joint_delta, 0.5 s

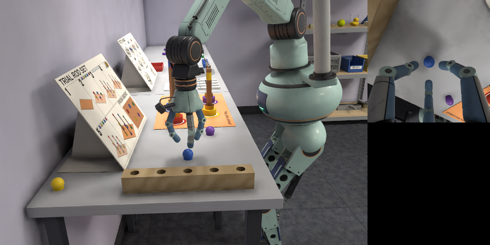R joints -49 52 73 -7 51 133, 387 469 60, -1 0 -100, 17 -98 0, 48, tips 0 -32 147, 27 16 147, -27 16 147. Torso joints 285. Base. Camera 391 1320 433, 1 -94 -35, -100 1 -4

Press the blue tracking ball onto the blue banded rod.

R501504500500496500501t500500500i500500500m500500500 B500500500
